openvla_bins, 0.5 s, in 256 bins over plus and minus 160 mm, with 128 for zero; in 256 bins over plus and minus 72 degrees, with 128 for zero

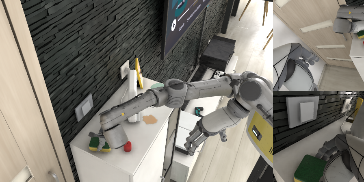R -164 227 1185, -42 65 63, 10 -66 74, 61, tips 12 11 134, 25 89 135, 6 88 135, -11 88 131. L 222 160 839, 0 75 66, 96 -19 21, 104, tips 9 10 133, 25 -112 135, 6 -113 135, -11 -113 131. Camera 987, 0 -75 -66

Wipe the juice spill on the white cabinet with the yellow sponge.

161 88 95 128 123 124 9 131 156 122 127 111 125 128 118 126 128 121 128 128 128 128 128 128 128 255 128 128 128 128 128 128 128 128 128 128 128 128
